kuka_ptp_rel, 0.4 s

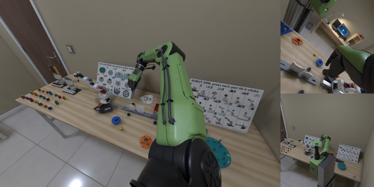R joints -46 123 54 92 39, 451 -489 222, 19 13 -97, -15 98 11, 6, tips 15 31 124, 15 62 125, 6 43 74, -10 40 66. Torso joints 636. Base. Head -55 38. Camera 100 -71 604, 45 -65 -62, -82 -57 0

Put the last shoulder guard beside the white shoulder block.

PTP_REL {A1 -1.63, A2 -0.96, A3 3.71, A4 -5.46, A5 -4.48}
GRIP(6.3)
SET_index({index_x 0.1, index_y 1.2, index_z 0.0})
